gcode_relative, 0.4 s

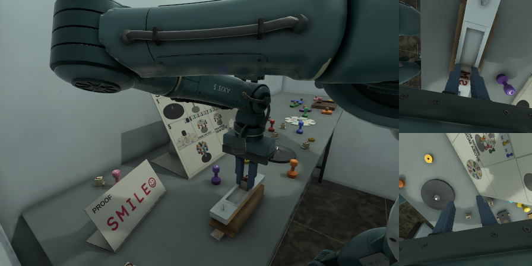R 518 -120 202, 0 0 -100, 100 -8 0, 40. L 283 158 73, 0 0 -100, 97 23 0, 19. Base. Camera 14 505 374, 74 -57 -37, -62 -79 -2

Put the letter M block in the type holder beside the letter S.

T2 G91 G1 X0.1 Y0.5 Z1.6 A0.0 B0.0 C0.0 S34.0
